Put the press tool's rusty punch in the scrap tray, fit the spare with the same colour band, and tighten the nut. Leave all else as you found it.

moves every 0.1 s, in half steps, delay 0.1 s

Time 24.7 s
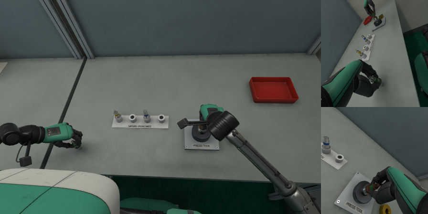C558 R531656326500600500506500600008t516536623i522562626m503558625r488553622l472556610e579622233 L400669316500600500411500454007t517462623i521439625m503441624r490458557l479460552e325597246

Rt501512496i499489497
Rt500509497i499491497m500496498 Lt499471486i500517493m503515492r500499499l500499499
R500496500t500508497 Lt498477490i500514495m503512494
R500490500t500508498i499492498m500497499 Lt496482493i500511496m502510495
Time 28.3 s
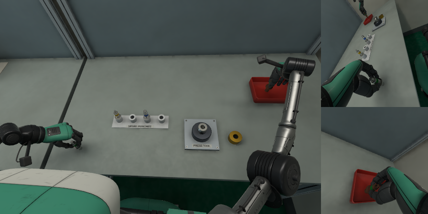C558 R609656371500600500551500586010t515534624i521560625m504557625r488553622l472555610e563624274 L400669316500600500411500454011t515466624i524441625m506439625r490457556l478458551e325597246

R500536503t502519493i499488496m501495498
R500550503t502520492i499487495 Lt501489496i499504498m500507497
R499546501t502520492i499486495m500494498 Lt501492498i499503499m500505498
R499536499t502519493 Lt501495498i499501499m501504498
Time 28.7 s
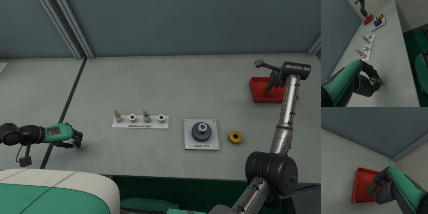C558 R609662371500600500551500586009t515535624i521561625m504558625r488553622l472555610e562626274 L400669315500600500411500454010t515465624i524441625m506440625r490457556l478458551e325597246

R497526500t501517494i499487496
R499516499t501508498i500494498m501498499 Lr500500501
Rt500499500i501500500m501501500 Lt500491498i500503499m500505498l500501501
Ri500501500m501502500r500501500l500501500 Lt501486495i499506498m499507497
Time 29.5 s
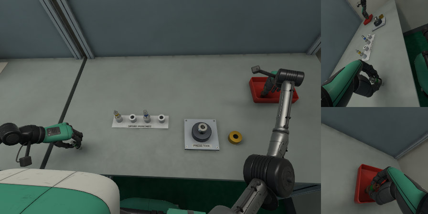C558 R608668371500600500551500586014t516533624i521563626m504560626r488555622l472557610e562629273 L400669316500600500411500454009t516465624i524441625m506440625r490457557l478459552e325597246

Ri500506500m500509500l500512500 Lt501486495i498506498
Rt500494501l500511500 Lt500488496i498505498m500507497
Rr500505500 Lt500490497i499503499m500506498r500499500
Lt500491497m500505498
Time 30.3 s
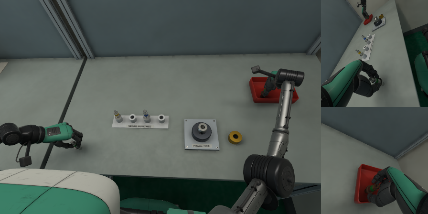C558 R608668371500600500551500586031t515524625i521570626m504570626r488571622l472573610e562629273 L400669316500600500411500454011t515466624i523440625m506439625r490457556l478459551e325597246

Lt500493498i500502499m499504498
Lt500494498
hold
Lt500492497m500505498l500500501
Lt500488496i499505499m500507497
Lt501484494i499507498m500509496
Lt501482494i498508498m500510496
Lt501483494i498507498m500509496l500500499
R500498500i500499500m500499500r500499500l500499500 Lt501485495i499506498
R500478500t500498500i500502500m500502500r500502500l500502500 L500488500t500487496i499505498m500508497
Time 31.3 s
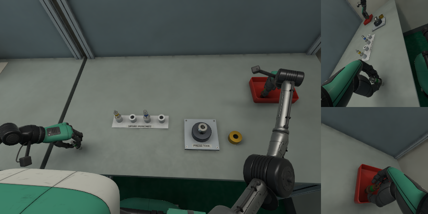C558 R608668371500600500551500586031t515524625i521570626m504570626r488570622l472573610e562629273 L400669315500600500411500454009t515465624i523441625m506439625r490457556l478459551e325597246

R499450501t500501500i500499500m500499500r500499500l500499500 L497474500t500488496m500507497
R497420497t500495500i500505500m500505500r500505500l501505500 L499444501t500489496i499504498
R495406491t500500499i500500499m500499500r500500499l501500499 L501414501t500490497i499503499m499506498
R490414477500490500500t500495500i500505500m500505500r500505500l500505499e522478480 L513398502m499506497
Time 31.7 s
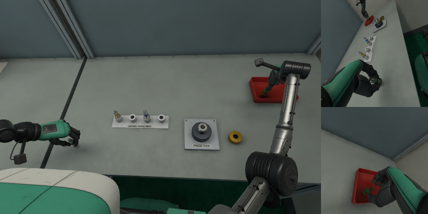C558 R608657371500600500551500586035t515522625i521572626m504572626r488572622l472575610e562626274 L400662316500600500411500454010t515465624i524441625m507439625r490457556l478459551e325595244

R484440461500476500500t500500499i500499500m500499500r500500499l500500499 L525398504t501488496i499504499m499507497
R479468446499468501500t500494500i500506500m500506500r500506500l500506500 L555424507i499505498
R475480436499464501500t500500499i500501500m500500499r499500500l500500501 L586458509
R471486432499462501500t500494500i500506500m500506500r500506500l500505500 L608486511m500508497
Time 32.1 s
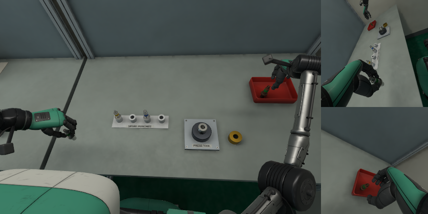C558 R604645362500600500536499593041t515519624i521575625m504575626r488576621l473578609e568624267 L407644317500600500411500454010t515465624i523440625m506439625r490457556l478459551e325598247

R469488432499460501500t500499500i500501500m500501500r500501500l499500500 L616496510t501487495i499506498m500508496e544626643
R466490431499460501500t500494500i500506500m500507500r500506500l500506500 L614496508t501485495m500509496
R466490429499462501500t500499500i500501500m500501500r500501500l500502500 L614498505
R467488430500462503500t500494500i500506500m500506500r500506500l501504500 L614496505t501484494i499507498
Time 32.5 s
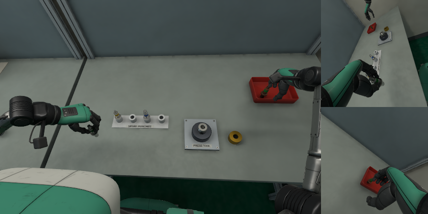C558 R598643349501600500510500600049t515515624i521579626m504579625r487580622l472582609e575626252 L430643319500600500411500454009t515465624i523441625m506440625r490457556l478459551e333621275

R467488433500462503500t500499500i500501500m500501500r500501500l500503500e521470428 L614496505
R467490433500462503500t500494500i500506500m500506500r500506500l500506500e518464430 L613496507
R467488433499462501500t500499500i500501500m500501500r500501500l500504500e514458431 L613500507t500485495i499506498
R467488436499462501500t500494500i500506500m500506500r500506500l500504500e507476448 L613502507t500486495
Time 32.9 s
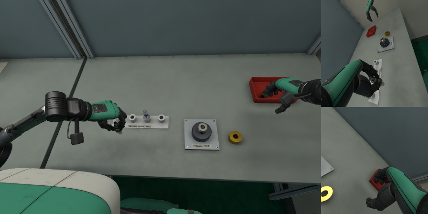C558 R591640335501600501484499599057t515511624i521583626m504583625r487584622l472587609e579621236 L453643320500600500411499454009t515464624i524441625m506439625r490457556l478459551e354630296

R467484439499462501500t500497500i500501500m500502500r500502500l500503499e499516472 L612500505t500487495i499505498
R472488445497466503500t500494500i500505500m500505500r500505500 L612500505t500487496
R479492452500474503500t500494500i500506500m500505500r500505500l500504499 L614500508t500488496m500508497
R486494467499482501500m500505500r500505500l500502499 L617500508
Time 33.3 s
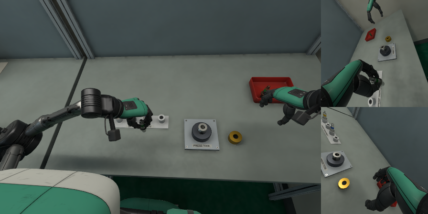C558 R585637324501600500460500592066t515506624i521587626m504588625r487588622l472591608e579622229 L476643322499600500411499454009t515465624i524441625m506440625r490457556l478459551e375631308

R494500484499492501500i500503500 L617498508t500487496
Rl500501500 L616498507i499504499m500508496
Rl501499501 L613498507
Rl501499500 L613500507
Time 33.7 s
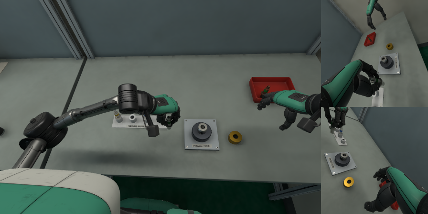C558 R584637321500600500455500590074t515502624i521592626m504591625r487592622l472593608e579626228 L500643323499600499411499454009t515465624i524441625m506439625r490457556l478459551e398628312

Rl501500500 L614500508t500489496m500507497e591456494
R500498497l500502499 L607502509t499490497i499503499e580438493
L593504511t499491497m500506497e569436490
R499500499 L567516510m500507497e549454489
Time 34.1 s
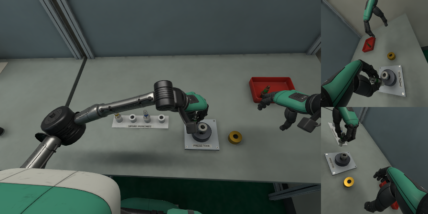C558 R584637320500600500455500590075t515502624i521592626m504592625r487592622l473593608e579626228 L523643325499600500411499454010t515465624i524441625m506439625r490457556l478459551e418619311

L538526506t500492497e522472494
Rl499503499 L512526505e500488500
Le494496502
Lt500488496i499504499m500508497
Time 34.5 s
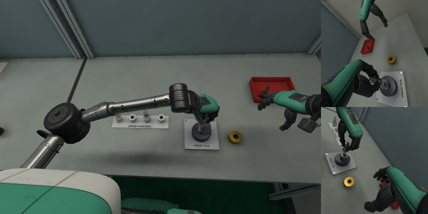C558 R584637320500600500455500590075t515502624i521592626m504592625r487592622l473591609e579626228 L530648325499600500411499454010t515465624i524441625m506439625r490457556l478459551e425612309

L499500501t500485495i499505498m500509496
Lt501484494i499506498
L501502501501500499500t501485495
L501504501502500496500i499505499e497496503
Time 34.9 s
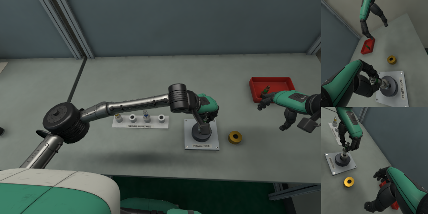C558 R584637320500600500455500590075t515502624i521592626m504592625r487592622l473592608e578626228 L530648326500600500411500454009t515465624i524441625m507439625r490457556l478459551e424612309

L503508500e494492502
L500510500e497492503
L500510500t500488496i499504498m499508496e499496501
L500510500t500489497i499503499m499507497e500500500
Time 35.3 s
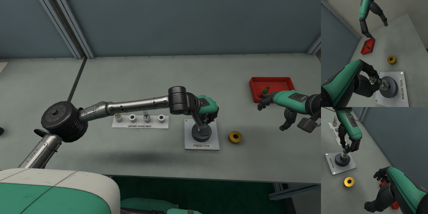C558 R584637320500600500455500590075t515502624i521592626m504592625r487592622l473592608e578626228 L531650326502600501411502454009t515465624i524441625m507439625r490457556l478459551e424611310

L500510500t500491497e500498500
L500510500t500490497e500498500
L500510500e499496501
L500510500e500498500
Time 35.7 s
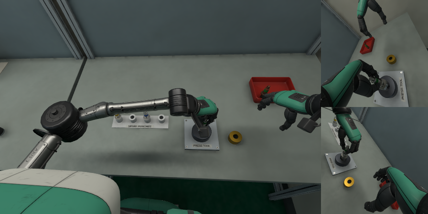C558 R584637320500600500455500590075t515502624i521592626m504592625r487592622l473592608e578626228 L531652326502600501411502454010t515465624i524441625m506439625r490457556l478459551e423611310

L500510500t500491497i499503499e500498500
L500508500e500498500
L499510501m500506497e499498501
L499510501e499498501
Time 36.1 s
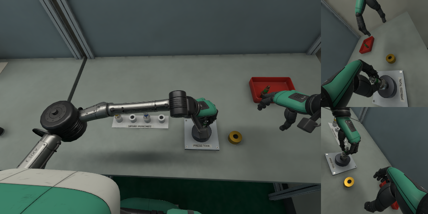C558 R584637320500600500455500590075t515502624i521592626m504592625r487592622l473592608e578626228 L531655326502600501411502454010t515465624i523441625m506439625r490457556l478459551e423611310

L500510500m500507497e500498500
L500506500t500490497e500498500
Lt500489497
hold
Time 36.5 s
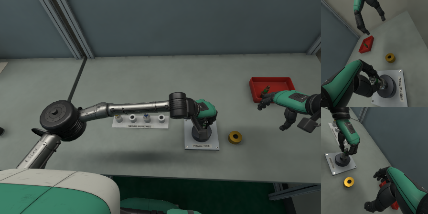C558 R584637320500600500455500590075t515502624i521592626m504592625r487592622l473592608e578626228 L531656326502600501411502454010t515465624i523441625m506440625r490457556l478459551e423610310

hold
L500502503t500494498i500502499m500504498
Lt500499500i500501500m500501500
Lt500501500i500499500m500499500
L500502500t500501500i500498500m500498500
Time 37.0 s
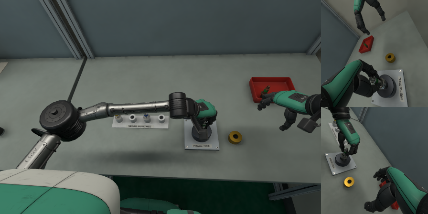C558 R584637320500600500455500590075t515502624i521592626m504592625r487592622l473592608e578626228 L531656326502600501411502454011t515467624i524441625m506439625r490457556l478459551e423610310

Lt500502500i500497500m500497500
Lt500502499i500497500m500497500
Lt500509499i500491500m500492500r500501502l500501501
Lt500509500i500491500r500502506l501502505
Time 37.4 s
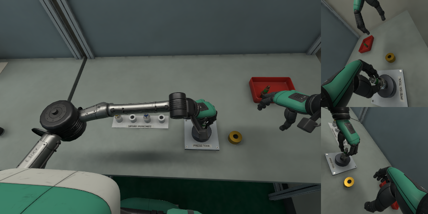C558 R584637321500600500455500590075t515502624i521592626m504592625r487592622l473592608e578626228 L531657326502600501411502454017t515469624i524438625m506436625r490457556l478459551e423610310

Lr500501504l501501504
Lm500497501r500502506l501501506
L500486500t500504500i500497500m500496500r500501505
L497458500t500503500i500497500r500502503l500501504
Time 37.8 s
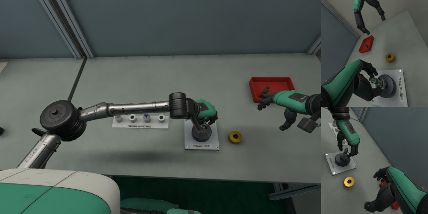C558 R584637320500600500455500590075t515502624i521592626m504592625r487592622l473592608e578626228 L531657326502600501411502454033t515477624i524429625m506429625r490459562l479460556e423610310

L493430501t500504500i500496500m500496500r500500502l500500502e496456501
L487412503t500505500i500495500m500495500r500500501e490436501
R492504499500504500500 L465418509501502501500
R479516500500516500500 L434448519500504500500r500500501
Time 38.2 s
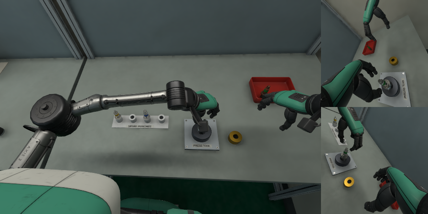C558 R584637320500600500456500590075t515502624i521592626m504592625r487592622l473592608e578626228 L529642327502600501411502454043t515482624i524424625m506424625r490460565l478461559e422603310

R464528502500526500500 L405474528499506501500
R453536501500534500500 L392490532499506501500
R448538501500540500500 L391494530499506501500
R446540500500542500500 L392496529499504501500
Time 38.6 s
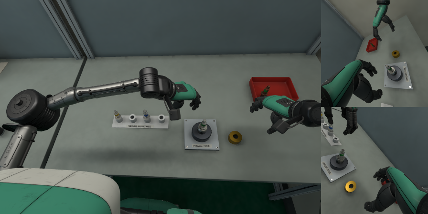C558 R576643321500600500474500597075t515502624i521592626m504592625r487592622l473592608e576634226 L510637332502600501410502457046t515484624i524423625m506422625r490460566l478461559e406601314

R449540500500540500500 L394496528499504501500
R455542500500538500500 L394494528499506501500
R465546499500530500500 L401496527
R477548499500516500500 L421498522498504504500e437504486
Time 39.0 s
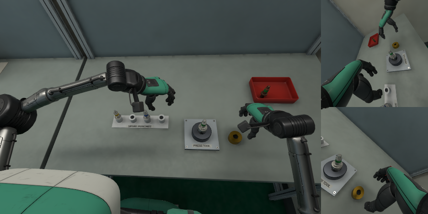C558 R567652321500600500502500600075t515502624i521592626m504592625r487592622l473592608e573641222 L489636338501600501408502460046t515484624i524423625m506422625r490460566l478461559e386604314

R489544497 L448498514e461498489
R496524498 L477498507499502501500
R500508500500500500500
R500500500
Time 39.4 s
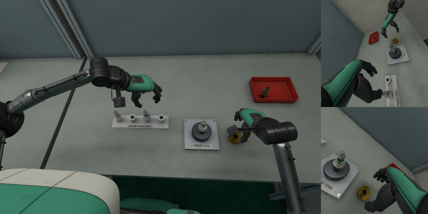C558 R564659320500600500506500600075t515502624i521592626m504592625r487592622l473592608e570644219 L479636340501600500408501462046t515484624i524423625m506422625r490460566l478461559e376605311

hold
R500512500t500503500r500499500l499500500
R501538501t500509501i500497500m500498500
R504562502t500503500m500497500r500497500l500499500
